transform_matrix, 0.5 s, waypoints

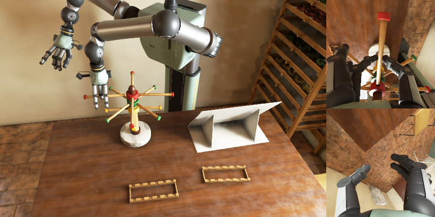R 537 -296 403, 50 0 -87, 82 31 47, 48, tips 0 -34 145, 23 32 146, 0 31 147, -23 102 129. L 497 -70 308, 0 0 -100, -75 -66 0, 6, tips 0 12 145, 23 -79 145, 0 -12 146, -23 -78 145. Base. Camera 1044 662 1036, -60 -42 -68, -59 81 2
right matrix: -0.274 0.824 0.495 0.537 0.949 0.314 0.003 -0.296 -0.154 0.471 -0.869 0.403; gripper: 0.048; thumb: 0.000 -0.034 0.145; index: 0.023 0.032 0.146; middle: 0.000 0.031 0.147; ring: -0.023 0.102 0.129
left matrix: 0.665 -0.747 -0.001 0.497 -0.747 -0.665 -0.001 -0.070 0.000 0.001 -1.000 0.308; gripper: 0.006; thumb: 0.000 0.012 0.145; index: 0.023 -0.079 0.145; middle: 0.000 -0.012 0.146; ring: -0.023 -0.078 0.145
base: 0.000 0.000 0.000

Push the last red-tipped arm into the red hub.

right matrix: -0.275 0.824 0.495 0.537 0.949 0.316 0.001 -0.295 -0.156 0.470 -0.869 0.403; index: 0.023 0.032 0.147; middle: 0.000 0.032 0.147
left matrix: 0.665 -0.747 0.000 0.490 -0.747 -0.665 -0.001 -0.063 0.000 0.001 -1.000 0.309; gripper: 0.000; thumb: 0.000 0.001 0.140; index: 0.023 -0.079 0.144; middle: 0.000 0.003 0.140
